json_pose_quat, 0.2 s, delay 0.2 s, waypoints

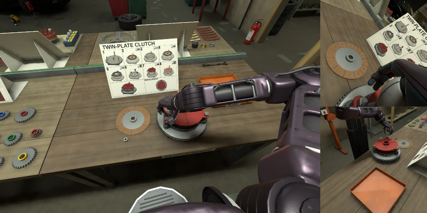R 416 -110 1002, 0 1 -100, 89 45 1, 29, tips 12 19 104, 20 60 105, 5 60 106, -8 34 55, -18 33 50. Base. Head -13 52. Camera 124 -20 1450, 60 -14 -79, -23 -97 0
{"arm": {"position": [0.416, -0.110, 1.002], "rotation": [0.000, -0.525, -0.851, -0.003], "gripper": 0.029, "thumb": [0.012, 0.019, 0.104], "index": [0.020, 0.060, 0.105], "middle": [0.005, 0.060, 0.106], "ring": [-0.008, 0.034, 0.055], "little": [-0.018, 0.033, 0.050]}, "base": [0.000, 0.000, 0.000], "head": [-0.231, 0.907]}

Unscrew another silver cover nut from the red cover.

{"arm": {"position": [0.417, -0.120, 0.992], "rotation": [-0.001, -0.526, -0.850, -0.001], "gripper": 0.030, "middle": [0.006, 0.061, 0.106], "little": [-0.018, 0.033, 0.049]}, "base": [0.000, 0.000, -0.001]}
